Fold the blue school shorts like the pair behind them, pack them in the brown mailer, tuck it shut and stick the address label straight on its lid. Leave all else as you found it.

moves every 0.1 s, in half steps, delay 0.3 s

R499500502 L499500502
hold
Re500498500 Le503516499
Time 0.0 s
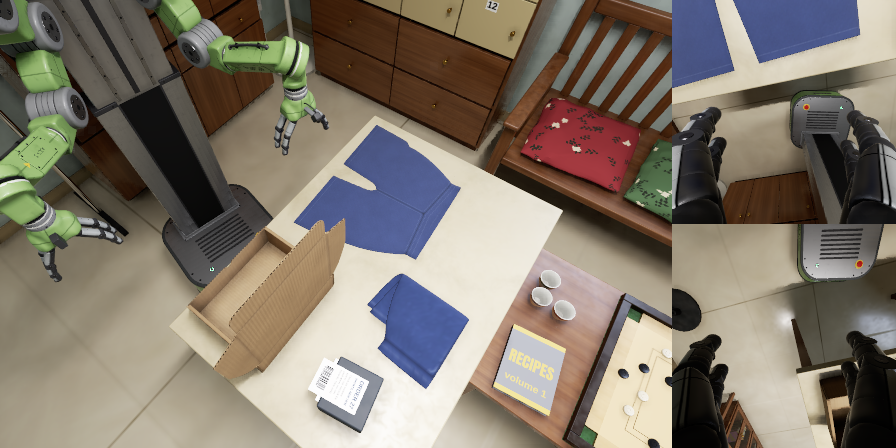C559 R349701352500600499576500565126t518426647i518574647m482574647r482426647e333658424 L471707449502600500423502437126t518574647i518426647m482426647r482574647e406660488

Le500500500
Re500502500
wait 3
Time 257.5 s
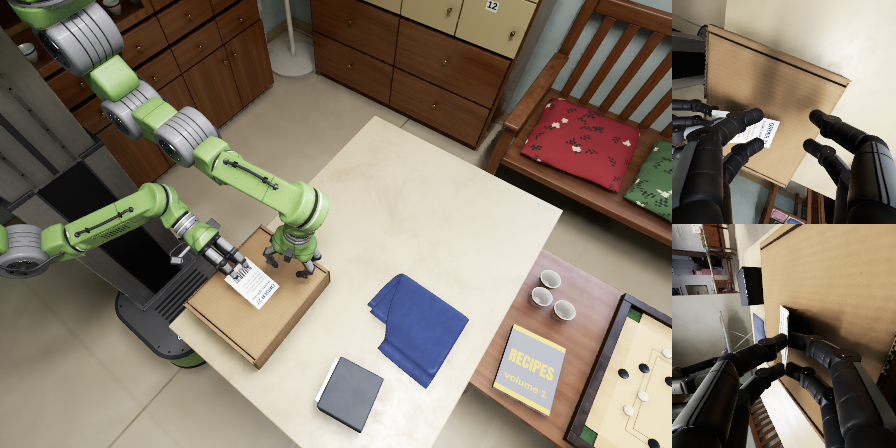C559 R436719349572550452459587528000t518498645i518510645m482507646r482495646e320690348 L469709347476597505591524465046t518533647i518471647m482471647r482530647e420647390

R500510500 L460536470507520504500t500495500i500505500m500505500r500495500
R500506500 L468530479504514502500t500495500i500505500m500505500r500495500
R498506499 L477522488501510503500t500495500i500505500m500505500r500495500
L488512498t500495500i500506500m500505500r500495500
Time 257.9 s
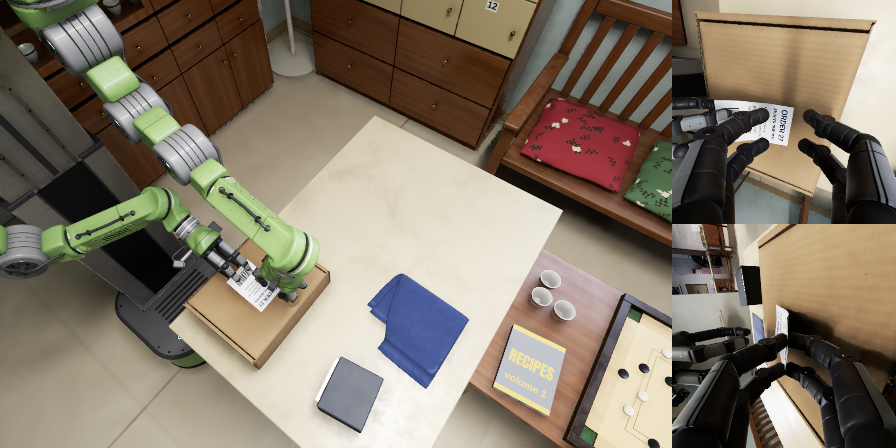C559 R437721348572550452459587528000t518498645i518510645m482507646r482495646e321690348 L461717338472594518579533449033t518526647i518477647m482477647r482524647e421649380

R499500502 Lt500495500i500506500m500506500r500495500
Lt500495500i500506500m500506500r500494500
Lt500495500i500506500m500506500r500494500
Lt500495500i500506500m500506500r500494500
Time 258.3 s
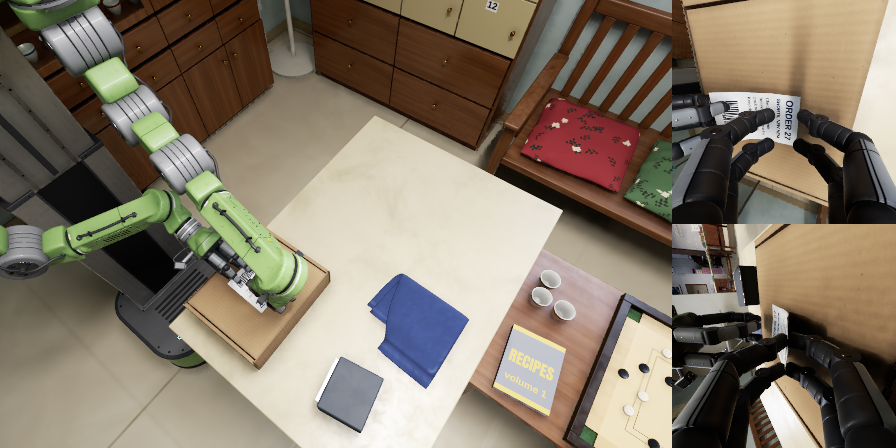C559 R437722347572550452459587528000t518498645i518510645m482507646r482495646e321690348 L456722335471593522575536444021t518520647i518483647m482482647r482518647e420651377

Lt500495500i500506500m500506500r500494500
Lt500495500i500505500m500506500r500494500
Lt500495500m500505500r500495500
R499498502497498501500 L497500501t500495500
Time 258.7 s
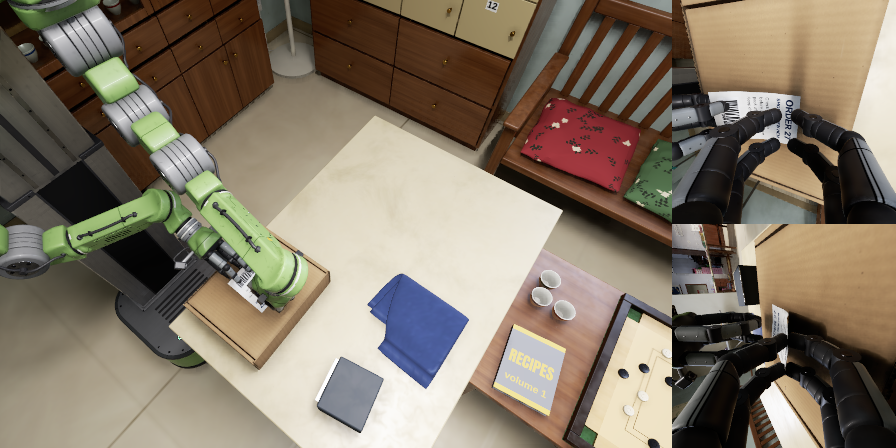C559 R437722348572550452459587528000t518498645i518510645m482507646r482495646e321690348 L456722335471593522575536444007t518513647i518491647m482489647r482511647e420651377

R499500502494496503500 L495504502t500497500i500502499m500503499r500497499
R499500502493496505500 L492506502t500496498i500508496m500508496r500491496
R498498504494496503500 L492508502t500492496i500513494m500513494r500486494
R498498504496496503500 L492508502t500489494i500517491m500517491r500482491
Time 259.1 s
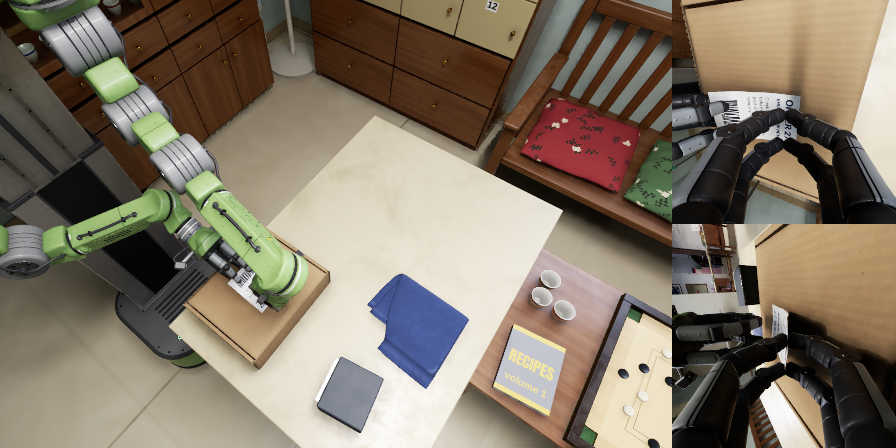C559 R437722348573550452458587527000t518498645i518510645m482507646r482495646e321690348 L456722335471593522575536444000t518508647i518494647m482493648r482507648e420651377

L492510502t500490495i500516492
L492510502
L492510502
L494508503
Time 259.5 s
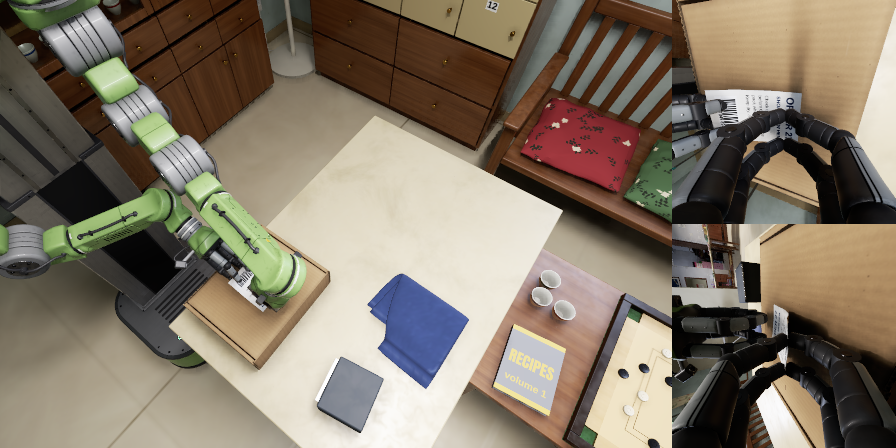C559 R437722348573550452455587522000t518498645i518510645m482507646r482495646e321690348 L455724335471593522575536444000t518507646i518495647m482494647r482505647e419652377

hold
L497500501
hold
hold
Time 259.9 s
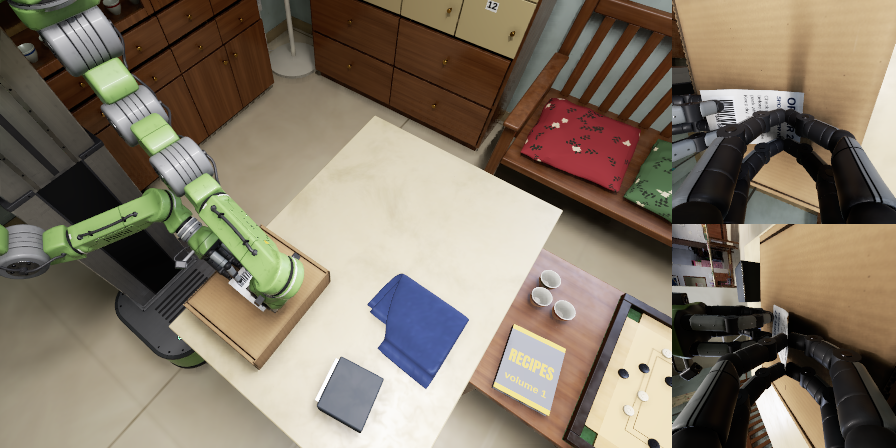C559 R437722348573550452455587522000t518498645i518510645m482507646r482495646e321690348 L454726335471593522575536444000t518506646i518496647m482495647r482505647e418654378

L497500501
L497504501
L499508502
L499510502
L499510502
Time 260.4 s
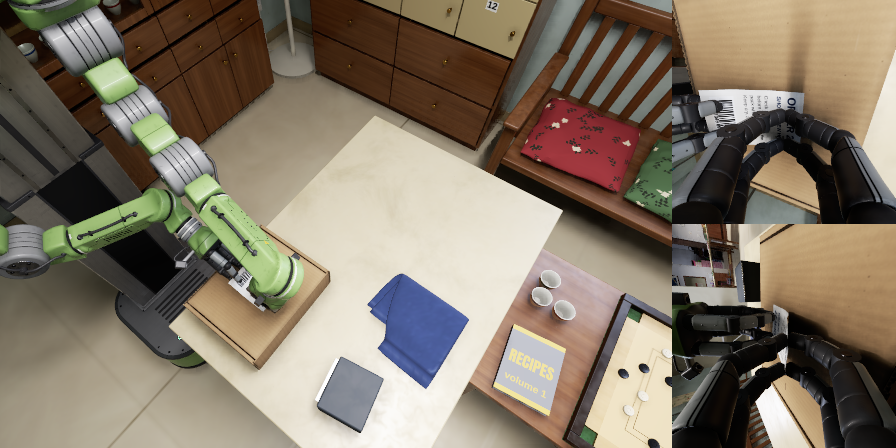C559 R437722348573550452455587522000t518498645i518510645m482507646r482495646e321690348 L454726335471593522575536444000t518506646i518496647m482495647r482505647e418654378

L496508503
hold
L496506503
L496504503
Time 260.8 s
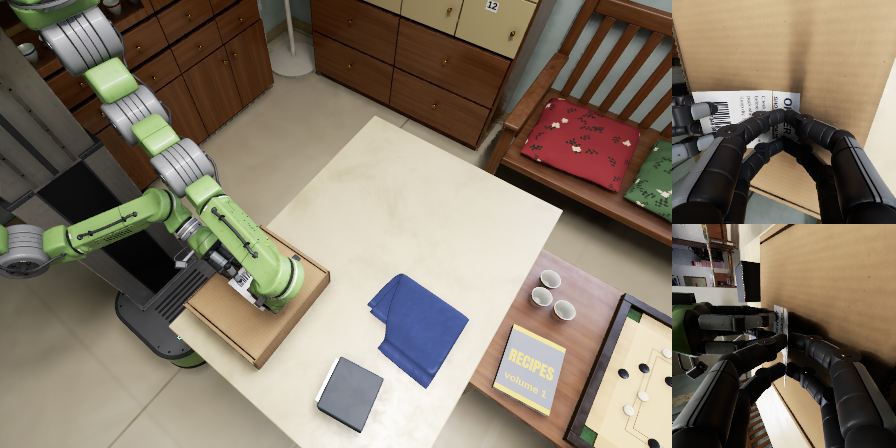C559 R437722348572550452455587522000t518498645i518510645m482507646r482495646e321690348 L454728335472593522575536444000t518505645i518495647m482494647r482505647e418655377

hold
hold
hold
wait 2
R500496500t500504498i500494498m500492496r500508496
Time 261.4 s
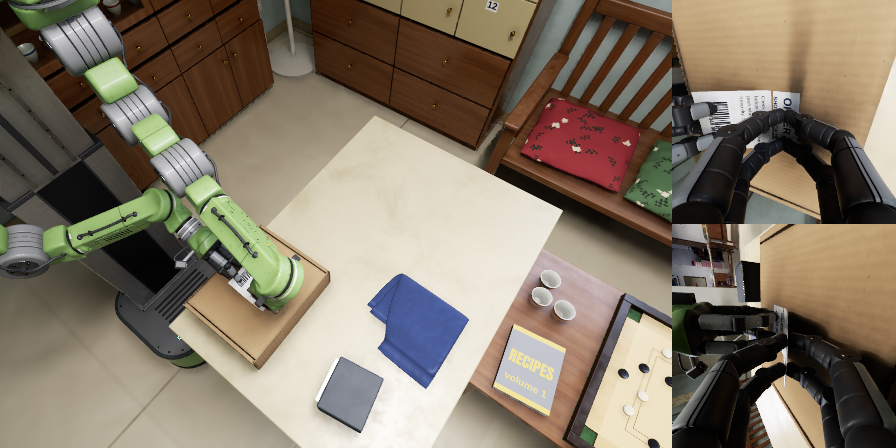C559 R437722348572550452455587522000t518498645i518510645m482507646r482495646e321690348 L454728335472593522575536444000t518505645i518495647m482494647r482505647e418655377

Rt500501500i500499500m500498500r500501500
R499494502t500499500i500501500m500501500r500499500
Rt500499500i500501500m500501500r500498500
R497496501t500498499i500502499m500502499
R496496503t500497500i500502500m500503500r500497500
R493498505t500491500i500506500m500506499r500493500
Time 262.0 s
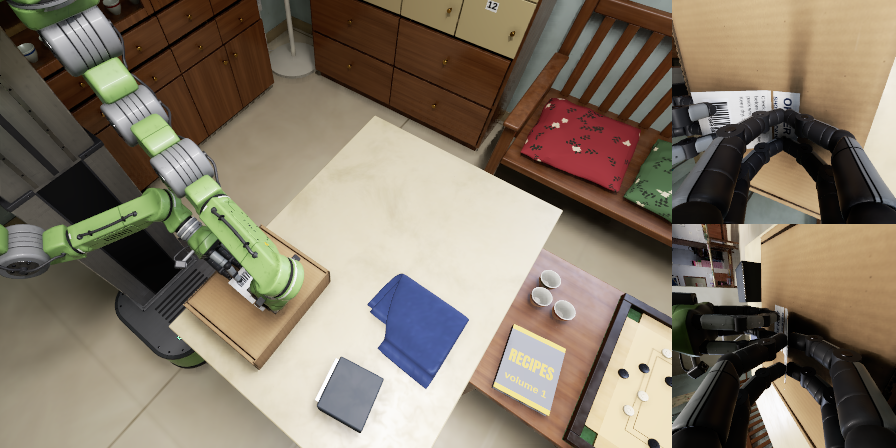C559 R437722348572550452455586522000t518497646i518511646m482508647r482494646e321690348 L454728335472593522575536444000t518505645i518495647m482494647r482505647e418655377

R488498510t500492501i500506501m500506499r500493500
R486498513t500494501i500503501
R486498513t500497501i500500501
R487498511500500500500i500498501
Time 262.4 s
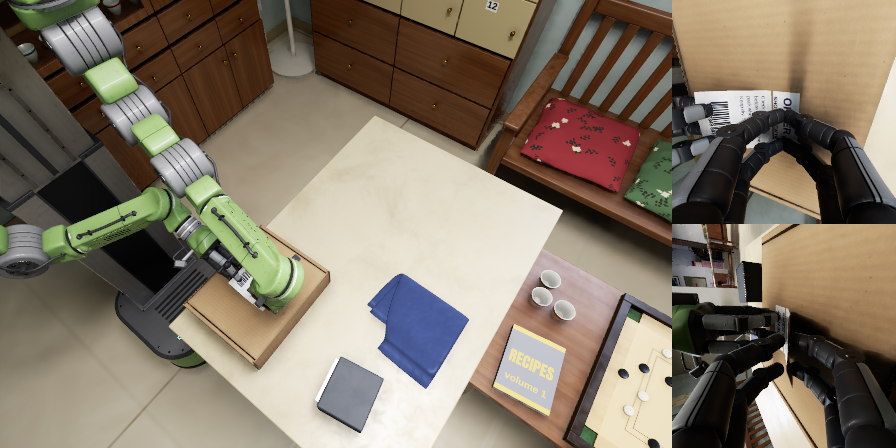C559 R437721348572550452455587522006t518492646i518514645m482514647r482491646e321690348 L454728335472593522575536444000t518505645i518495647m482494647r482505647e418655377

R486498509i500497500m500499499
R485498510m500498499
R485498510
R488496510m500498499
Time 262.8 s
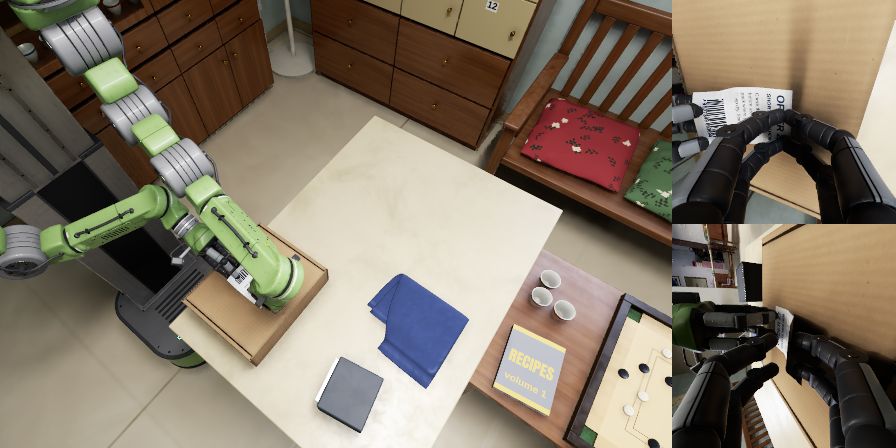C559 R435721350572550452455587522015t518486647i518517647m482518647r482486646e320690347 L454728335472593522575536444000t518505645i518495647m482494647r482505646e418655377

R491496509
R488496510m500499500
R486498509
R487498507m500499501 L497504501
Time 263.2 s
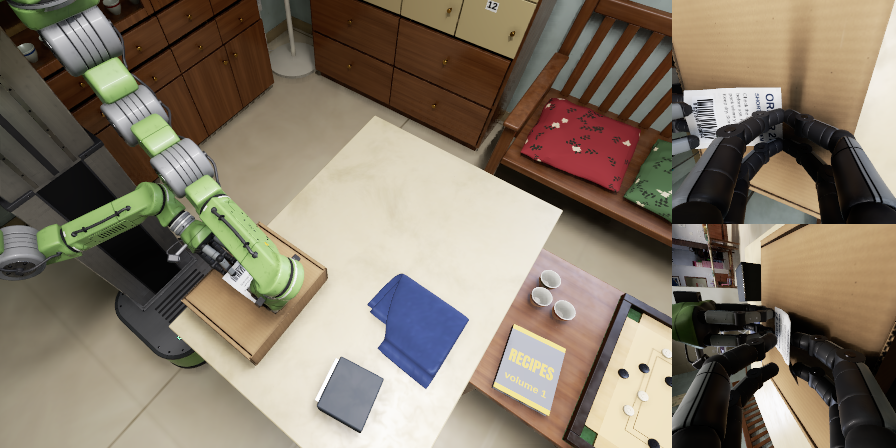C559 R432721352573550452455587522013t518486647i518515646m482516646r482486646e318690347 L454728335472593522575536444000t518505645i518495647m482494647r482504647e418655377

R489498508
hold
hold
R500498500
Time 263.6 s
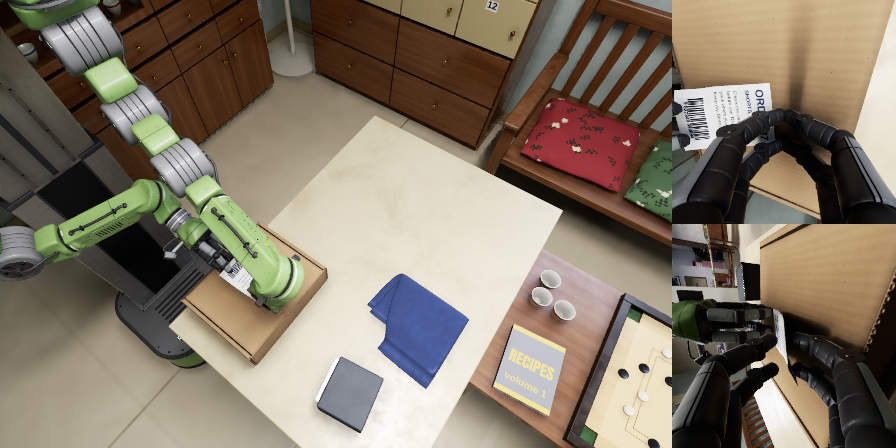C559 R430720353573550452455587522013t518486647i518515646m482516646r482486646e317690346 L454728335472593522575536444000t518505645i518495647m482494647r482504646e418655377

hold
hold
hold
hold
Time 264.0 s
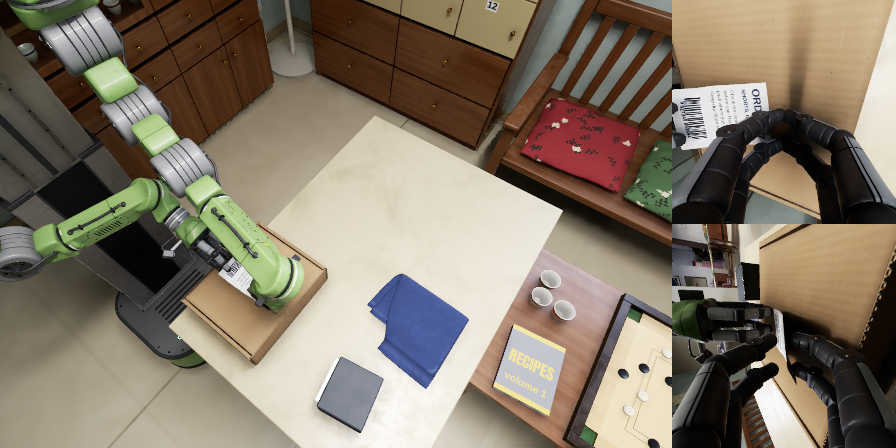C559 R429720354572550452455587522013t518486647i518515646m482515647r482486646e317690346 L454728335472593522575536444000t518505645i518495647m482494647r482504646e418655377

R500500500
Rm500501500
hold
hold
Rt500505500i500496500r500504500 L496500503t500493497i500515493m500516493r500486493
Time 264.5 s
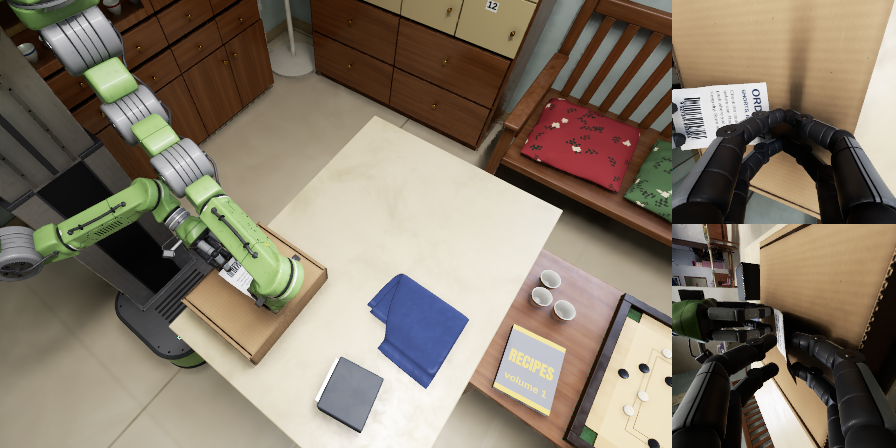C559 R429720354572550452455587522013t518486647i518515646m482515647r482486646e317690346 L454728335472593522575536444000t518505645i518495647m482494647r482504646e418655377

L496494503t500494497i500514493m500515493r500487494
Rt500505500i500496500r500504500 L496486503t500494498i500513494m500514494r500488495
Rt500505500i500495500r500504500 L496480503t500494498i500512495m500513495r500489495
Rt500505500r500504500 L498478504i500511495m500512495
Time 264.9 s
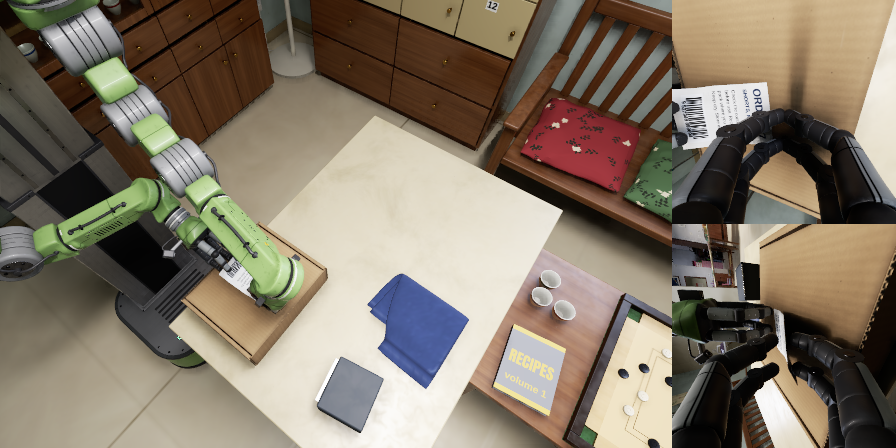C559 R429720354572550452455587522008t518489647i518513646m482516647r482488646e317690346 L454728335472593522575536444000t518506646i518495647m482494647r482505647e418655377

Ri500495500r500504500 L499480502t500494497r500489495
Rt500501500i500499500m500499500r500502500 L497486501
Rt500504498i500494497m500494498r500504498 L498490499i500510495
Rt500506497i500491496m500491497r500506497 Lr500490495
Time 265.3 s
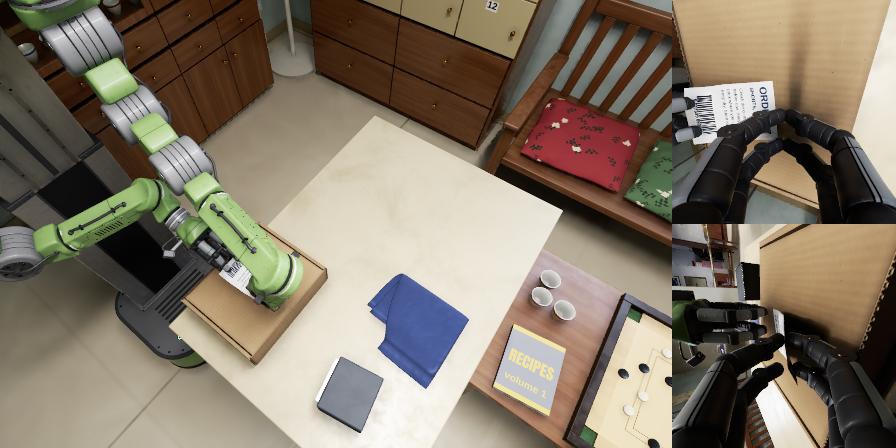C559 R429720354572550452455587522000t518494647i518509647m482516647r482492646e317690346 L454724336472593521575536444000t518506646i518495647m482494648r482505647e418654378

Lm500511495
Rt500507497i500491496m500496499r500505498
Rm500499500
Rt500508496i500489495m500497499r500505497 Li500511495m500513494r500488495
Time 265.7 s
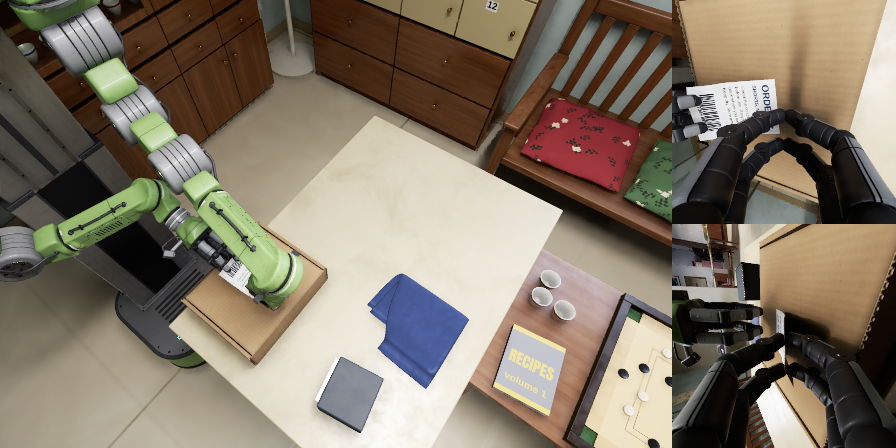C559 R430720354572550452455587522000t518495647i518508646m482511645r482496645e317690346 L454723335471593522575536444000t518507646i518495647m482494648r482505647e418652378

R497498501497502496500t500508496i500488494m500495498r500506497 Lt500493497i500513494m500514493r500487494
R500496500497502494500i500487494m500494498 L497498501t500492497
R502494501496504491500
R503490499495506488500m500495498 L495496502
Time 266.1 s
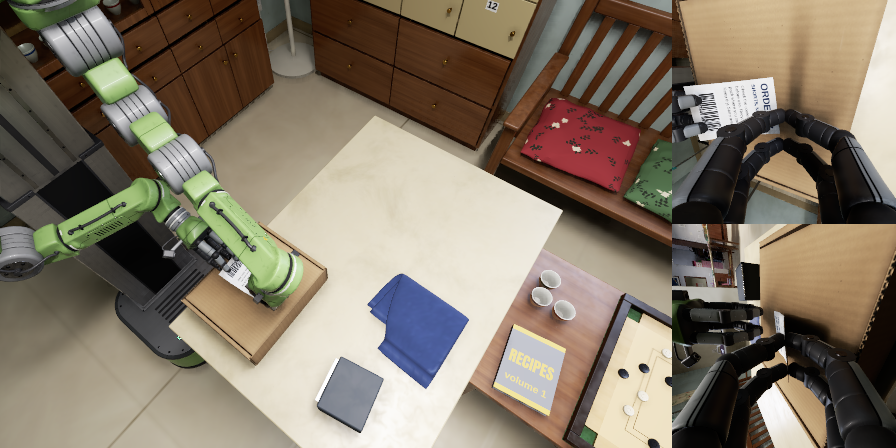C559 R429720354573549452455587522000t518496646i518508646m482511645r482497644e317690346 L454723335471593522575536444000t518507646i518495647m482494647r482505647e418652378

R504492497493506487500 L495498504
R505496498494508486500 L495498504
R511498497496510486500 L496498503502500501500
R514496496499510488500 L496498503504500502500
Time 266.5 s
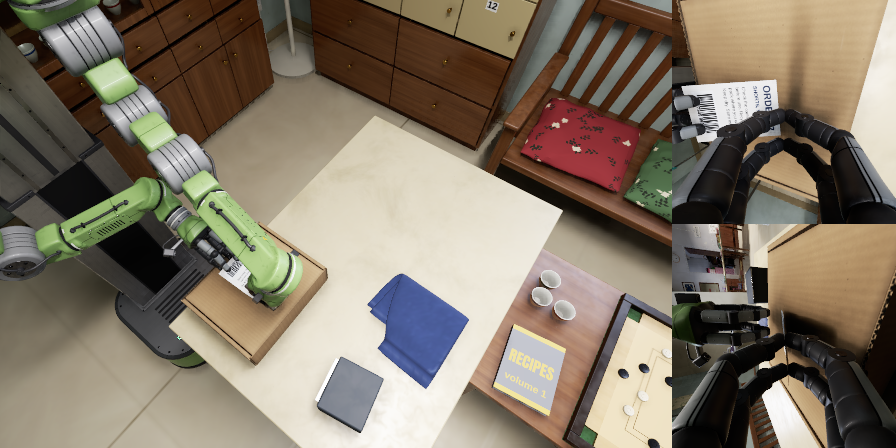C559 R430719354574543448462590520000t518496646i518507646m482510645r482497644e318690347 L454723335471593522575536444000t518506646i518495647m482494647r482505647e417652378

R515496492501510489500 L498500504503500504500
R515500492502510492500 L500500504503500504500
R514504494504508497500 L500500504504500505500
R510508494507506504500 L497502505505500507500
